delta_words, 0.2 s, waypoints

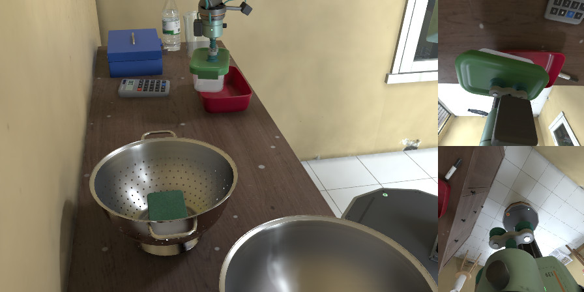R 346 186 1419, 0 100 0, 56 0 83, 40. L -12 389 1097, 2 100 4, 5 -4 100, 0. Camera 1332, 0 51 86, 100 -1 0

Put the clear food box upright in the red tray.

R right 0 tipaway 0 L right 14 away 39 tipaway 1 ccw 9
